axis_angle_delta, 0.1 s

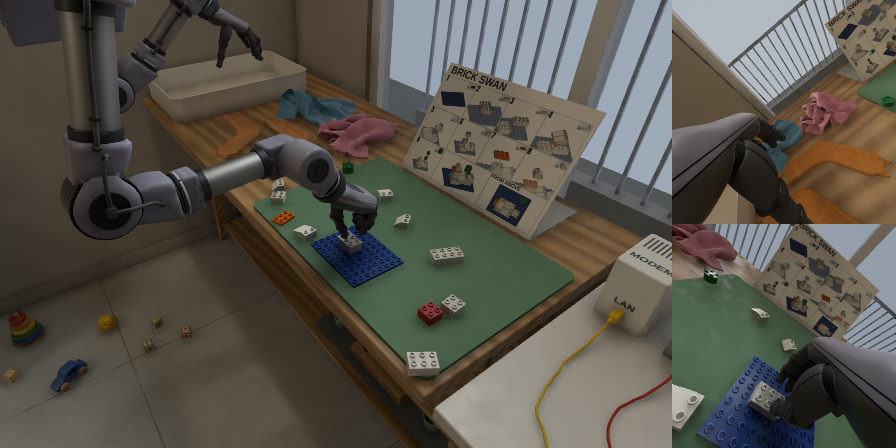R 359 -313 63, 0 0 -100, 100 -4 0, 22, tips 15 32 125, 23 71 127, 5 67 126, -11 41 61, -27 37 56. L 414 280 263, 0 0 -100, -100 0 0, 96, tips 15 12 123, 26 -105 124, 5 -106 125, -16 -106 122, -40 -102 103. Base. Camera -88 -905 631, 46 66 -60, 82 -57 -1

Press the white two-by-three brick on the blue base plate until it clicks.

right position: -0.6 -2.9 2.6; rotation: 0.00 0.00 -1.00 2.5; gripper: 6.9; thumb: 0.0 -2.8 0.0; index: 0.1 1.8 -0.2; middle: 0.0 2.1 0.0; ring: 0.0 0.0 0.4; little: 0.0 0.0 0.3
left position: 0.0 0.0 -0.1; thumb: 0.0 0.0 0.0; index: 0.0 0.0 0.0; middle: 0.0 0.0 0.0; little: 0.0 0.0 0.0
base: 0.0 0.0 0.0
